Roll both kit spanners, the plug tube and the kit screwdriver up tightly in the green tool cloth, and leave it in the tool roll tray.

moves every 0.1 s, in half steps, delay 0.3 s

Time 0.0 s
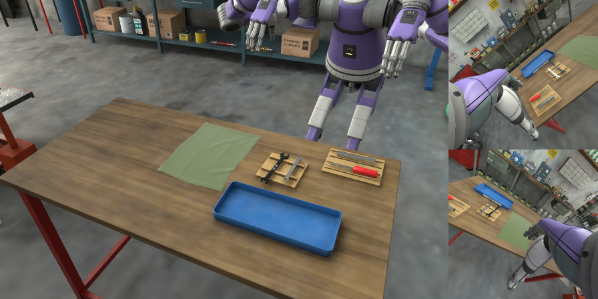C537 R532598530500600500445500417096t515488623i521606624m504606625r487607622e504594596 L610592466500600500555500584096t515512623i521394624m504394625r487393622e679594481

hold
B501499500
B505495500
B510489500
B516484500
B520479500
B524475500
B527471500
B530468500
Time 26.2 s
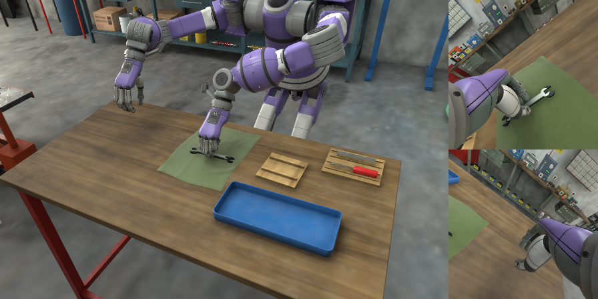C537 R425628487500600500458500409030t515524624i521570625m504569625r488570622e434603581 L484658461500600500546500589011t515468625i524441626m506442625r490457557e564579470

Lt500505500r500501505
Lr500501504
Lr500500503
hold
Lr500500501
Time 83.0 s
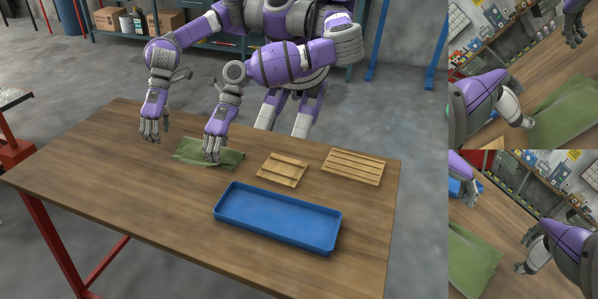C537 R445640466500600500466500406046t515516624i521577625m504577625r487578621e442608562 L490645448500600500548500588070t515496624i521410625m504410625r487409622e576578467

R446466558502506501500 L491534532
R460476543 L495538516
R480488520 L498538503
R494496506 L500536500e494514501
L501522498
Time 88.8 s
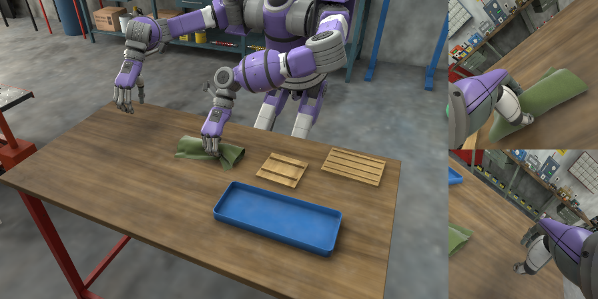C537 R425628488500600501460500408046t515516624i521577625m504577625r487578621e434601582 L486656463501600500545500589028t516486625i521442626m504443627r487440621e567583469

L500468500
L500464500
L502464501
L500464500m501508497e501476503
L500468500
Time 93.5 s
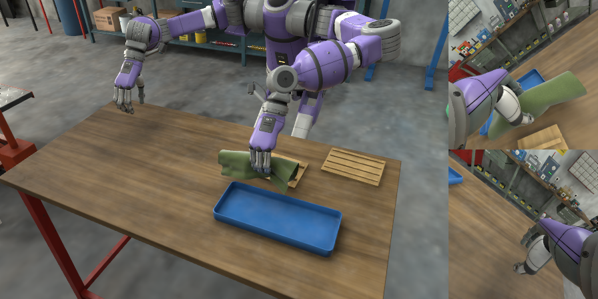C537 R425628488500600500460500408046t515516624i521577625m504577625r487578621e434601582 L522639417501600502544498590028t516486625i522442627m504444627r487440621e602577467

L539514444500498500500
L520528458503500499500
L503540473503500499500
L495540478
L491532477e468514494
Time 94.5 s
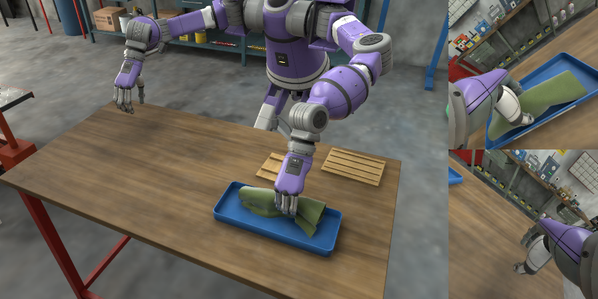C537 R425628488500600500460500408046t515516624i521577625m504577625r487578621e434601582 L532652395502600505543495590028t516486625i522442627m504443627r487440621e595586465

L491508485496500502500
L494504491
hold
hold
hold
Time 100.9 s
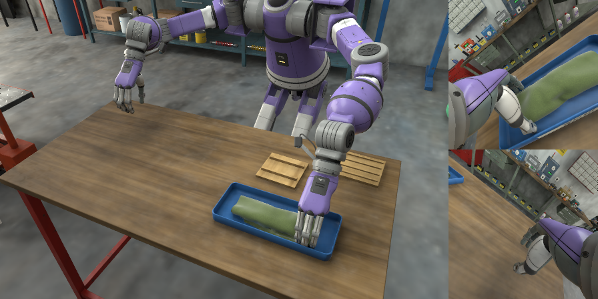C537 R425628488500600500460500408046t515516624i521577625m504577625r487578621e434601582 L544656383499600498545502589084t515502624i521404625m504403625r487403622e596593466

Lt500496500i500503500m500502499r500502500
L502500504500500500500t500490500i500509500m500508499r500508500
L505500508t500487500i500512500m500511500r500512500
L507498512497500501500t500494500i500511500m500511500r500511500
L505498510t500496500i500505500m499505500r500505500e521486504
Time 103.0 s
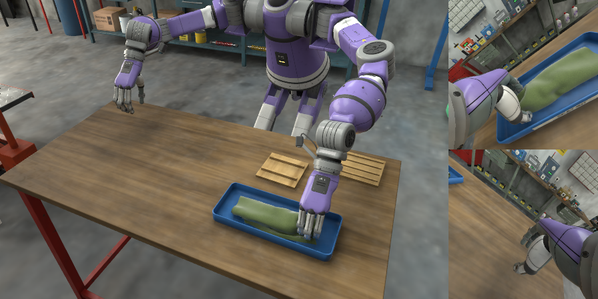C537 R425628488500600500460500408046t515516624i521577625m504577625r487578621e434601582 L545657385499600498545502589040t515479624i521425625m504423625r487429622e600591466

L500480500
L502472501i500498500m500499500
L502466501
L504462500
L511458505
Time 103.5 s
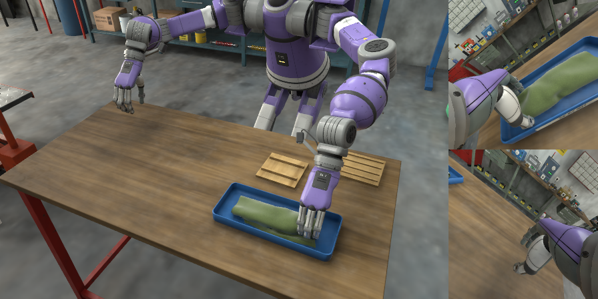C537 R425628488500600500460500408046t515516624i521577625m504577625r487578621e434601582 L545654385499600498545502589061t515491624i521416626m504415625r487415622e601589466

L517454506
L520456506
L518464505e518476505
L509480504e507484500
hold
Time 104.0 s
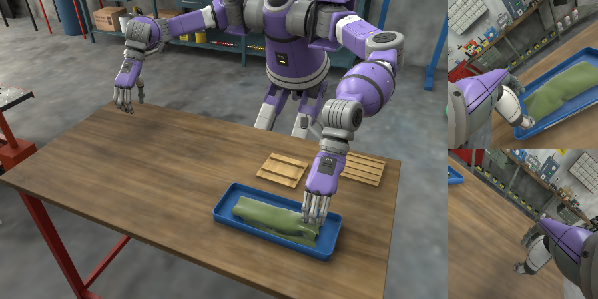C537 R425628488500600500460500408046t515516624i521577625m504577625r487578621e434601582 L548641386499600498545502589062t515492624i521415626m504415625r487415622e607584467

hold
hold
L481506504t500503500i500497500m500497500r500496500
L460514507t500505500i500495500m500495500r500495500
L446520510501500498500
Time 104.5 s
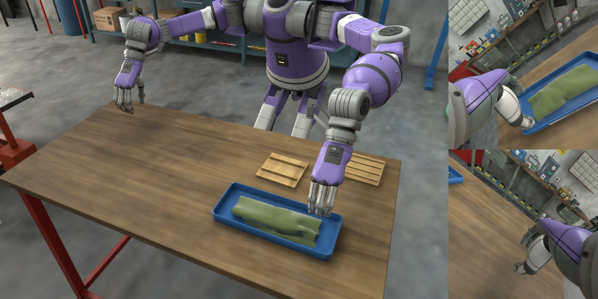C537 R425628488500600500460500408046t515516624i521577625m504577625r487578621e434602582 L550638387499600498545502589062t515492624i521415626m504415625r487415622e608582467

L440522511
L436524514503500499500
L439526513
L453530510
L470532507
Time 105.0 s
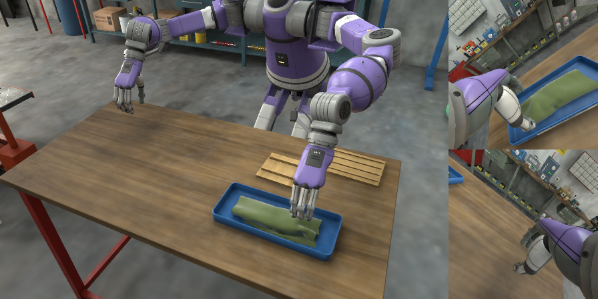C537 R425628488500600501460500408046t515516624i521577625m504577625r487578621e434602582 L540642389500600499545501589071t515496624i521410626m504410625r487410622e601583466

L486536503
L497534498e487512499
L500528500
L499520502
L502520501
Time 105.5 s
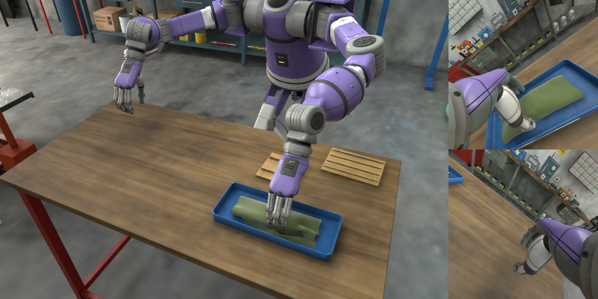C537 R425628488500600501460500408046t515516624i521577625m504577625r487578621e434602582 L529650391500600500545500589071t515496624i521410626m504410625r487410622e592587465

L500518500
hold
L500502500
hold
hold
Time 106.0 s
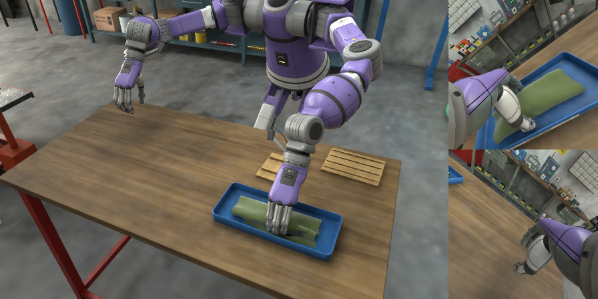C537 R425628488500600501460500408046t515516624i521577625m504577625r487578621e434601582 L529657391500600500545500589071t515496624i521410626m504410625r487410622e591590465

L502502501t500493500i500504500m500505500r500504500
hold
L502502501501500498500i500504500m500505500r500504500
L502502501i500504500m500504500r500504500
L502502501i500499500m500501500r500505500
Lt500494500i500502500m500501500r500505500
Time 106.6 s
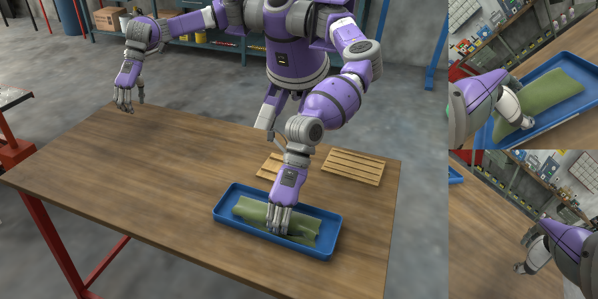C537 R425628488500600500460500408046t515516624i521577625m504577625r487578621e434601582 L529657391500600500545500589062t515491624i521413626m504414625r487413622e591590465

Lt500492500i500503500m500502500
Li500504500
Lt500495500i500503500m500503500r500504500
Lt500497500
Lt500498500i500502500
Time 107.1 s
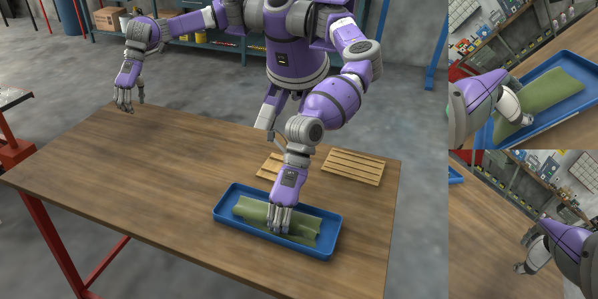C537 R425628488500600500460500408046t515516624i521577625m504577625r487578621e434601582 L529657392500600500545500589054t515485624i521416626m504417625r487418622e591590465

Lt500497500r501504500
Lt500498500
Li500501500
hold
Lt499498500
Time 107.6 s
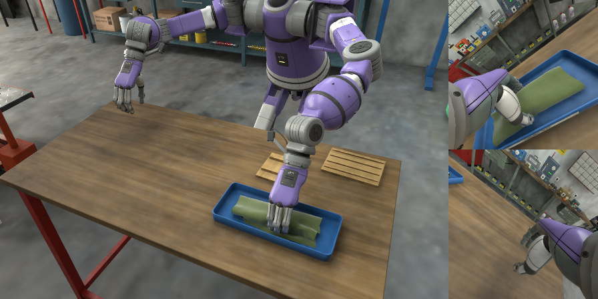C537 R425628488500600500460500408046t515516624i521577625m504577625r487578621e434601582 L529657392500600500545500589053t516486625i521417626m504418625r487420622e591590465

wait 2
Lt500498500i500500499
Lt500499500i500499500m500499500r500501499
L500496500t500501500i500498500m500498500r500498500
L500490500t500504500i500497500m500496500r500494500
L500486500t500506500m500496500r500493500
L500482500i500498500
L500472500
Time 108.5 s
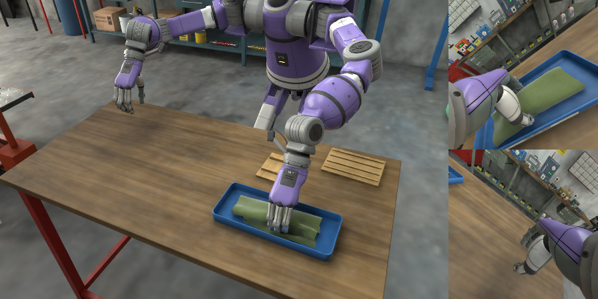C537 R425628488500600501460500408046t515516624i521577625m504577625r487578621e434601582 L529656392500600500545500589057t515488625i521416625m504417625r488418622e591590465

L499464502
L502460504
L507458507
L512460515e525474502
L521458526e543468507
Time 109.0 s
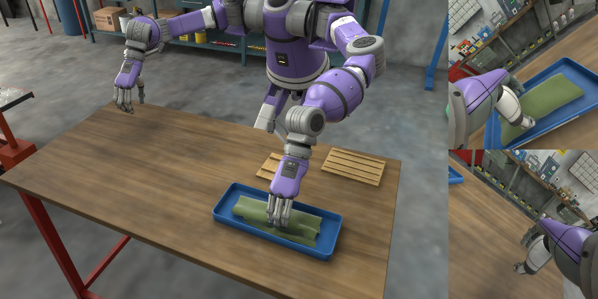C537 R425628488500600500460500408046t515516624i521577625m504577625r487578621e434601582 L529648392500600500545500589064t515493625i521414625m504414625r488413622e593586465

Re500500500 L537458543e568468513
L548458555e583474515
L550458559e580480523
L551456561e580482528
L551456561e578490531
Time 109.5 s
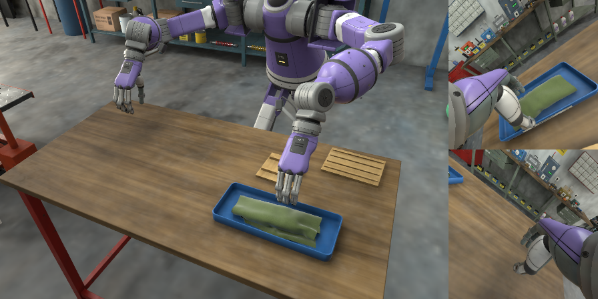C537 R425628488500600500460500408046t515516624i521577625m504577625r487578621e434601582 L537637401500600500545500590064t515493625i521414625m504414625r488413622e608578468

Re501504498 L545458555e564492530
L537470543e550498525
L525482528e530498517
L511490512
hold
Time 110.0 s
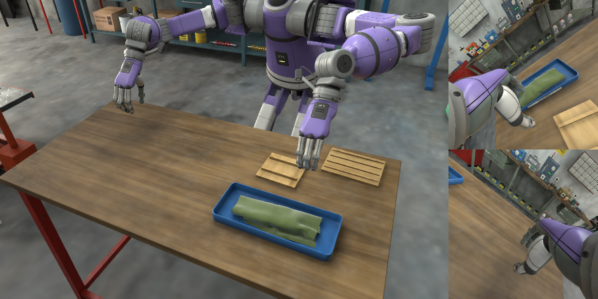C537 R425628488500600501460501408046t515516624i521577625m504577625r487578621e434601582 L549627415500600499545501589064t515493625i521414625m504414625r488413622e624575474

hold
hold
hold
hold
hold
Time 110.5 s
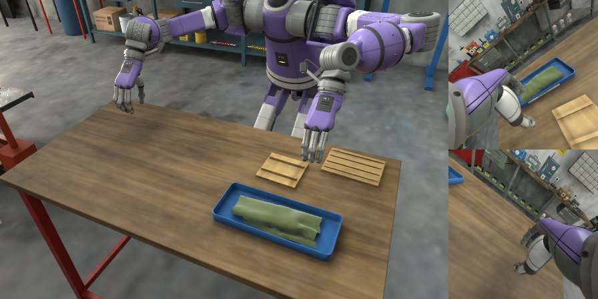C537 R425628488500600500460500408046t515516624i521577625m504577625r487578621e434602582 L551624418500600500545500589064t515493625i521414625m504414625r488413622e628575476

hold
hold
hold
hold
hold
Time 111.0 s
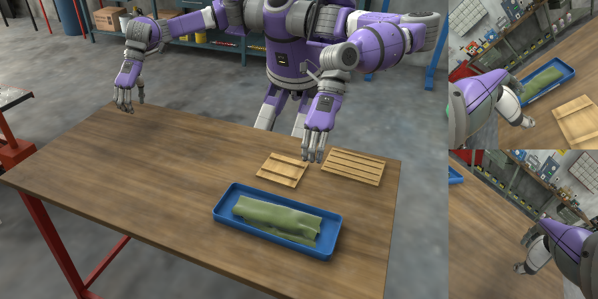C537 R425628488500600500460500408046t515516624i521577625m504577625r487578621e434602582 L551625418500600500545500589064t515493625i521414625m504414625r488413622e628575476

hold
hold
hold
hold
hold
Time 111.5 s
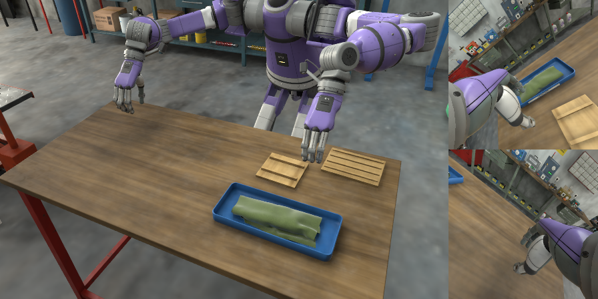C537 R425628488500600500460500408046t515516624i521577625m504577625r487578621e434602582 L551625418500600500545500589064t515493625i521414625m504414625r488413622e628575476

done
